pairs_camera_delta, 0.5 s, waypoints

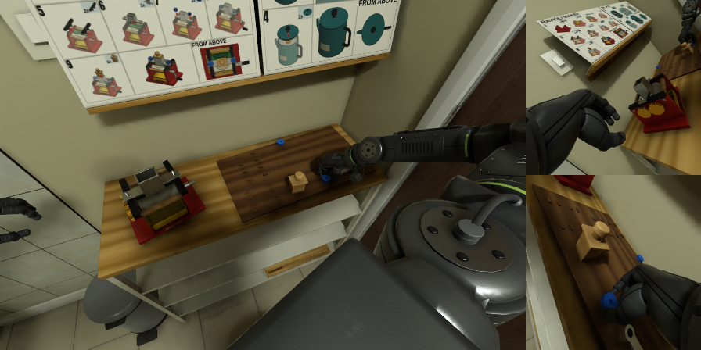R 209 9 749, 0 64 77, -78 -48 41, 14, tips 13 21 105, 13 58 105, 5 37 63, -8 34 56, -18 33 50. L -463 97 449, 16 25 95, -33 93 -19, 20, tips 12 -23 104, 18 -56 105, 3 -55 105, -10 -56 102, -23 -58 92. Base. Head -38 50. Camera 606, 0 -65 -76

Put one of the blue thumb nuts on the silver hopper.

R: position x=+0 y=-1 z=-3 grip=-14 thumb thumb_x=+1 thumb_y=+14 thumb_z=-3 index index_x=+2 index_y=-13 index_z=-3 middle middle_x=+0 middle_y=+0 middle_z=-5 ring ring_x=+0 ring_y=+0 ring_z=-4 little little_x=+1 little_y=+0 little_z=-4 | L: position x=+0 y=+0 z=+0 grip=+1 thumb thumb_x=+0 thumb_y=+0 thumb_z=+0 index index_x=+0 index_y=+0 index_z=+0 middle middle_x=+0 middle_y=+0 middle_z=+0 ring ring_x=+0 ring_y=-1 ring_z=+0 little little_x=+0 little_y=-1 little_z=+0 | base forward=+0 left=+0 turn_left=+0.0 | head pan=+0.1 tilt=+0.0
